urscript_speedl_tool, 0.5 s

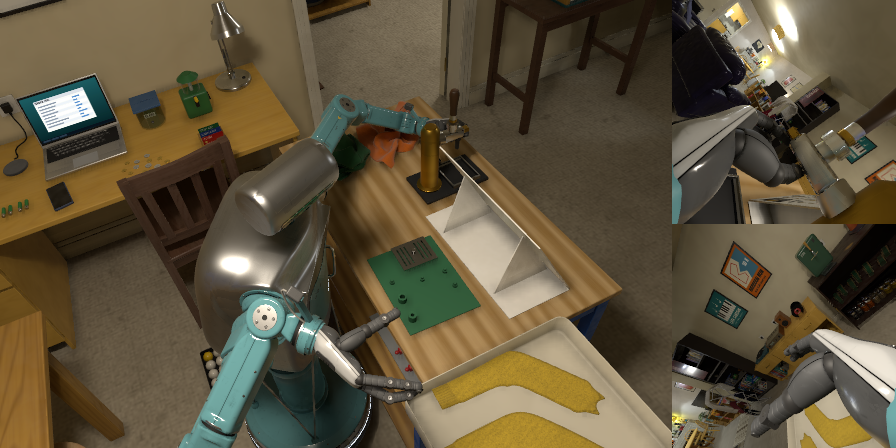R 21 742 407, 98 0 20, 19 29 -94, 96, tips 15 -12 123, 21 106 124, 4 106 125. L 260 1058 1300, 24 -16 -96, -97 1 -24, 19, tips 17 -23 125, 22 -71 126, 6 -44 69. Base. Camera 1223, -8 73 68, 99 11 0

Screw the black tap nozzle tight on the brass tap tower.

speedl(in_tool([0.000, 0.000, 0.000, 0.00, 0.00, 0.00]), a=5) # right
rq_move(0) # right
set_thumb([0.000, 0.000, 0.000]) # right
set_index([0.000, 0.000, 0.000]) # right
set_middle([0.000, 0.000, 0.000]) # right
speedl(in_tool([0.000, -0.002, -0.002, -0.38, 0.01, -0.09]), a=5) # left
rq_move(210) # left
set_thumb([-0.003, -0.003, 0.000]) # left
set_index([-0.008, 0.002, 0.001]) # left
set_middle([0.000, 0.000, 0.006]) # left
set_base([0.000, 0.000, 0.000])
